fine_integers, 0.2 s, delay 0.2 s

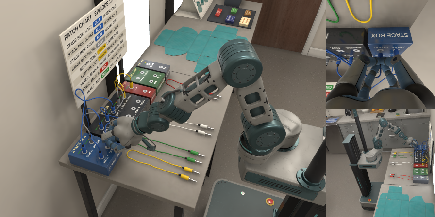R 625 260 951, 72 2 -69, 49 70 52, 3, tips 0 -9 157, 9 0 157, 0 14 158, -14 0 158. Base. Camera 215 845 1758, 24 -69 -68, -94 -35 2
62456,26049,95070,9142,21927,4112,345,0,-851,15661,889,0,15728,0,1394,15796,-1429,0,15765,0,0,0

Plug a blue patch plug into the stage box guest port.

62492,26016,93928,9171,22002,4056,0,0,95,15117,-672,0,14787,0,-394,14832,243,0,14881,19,1,-2
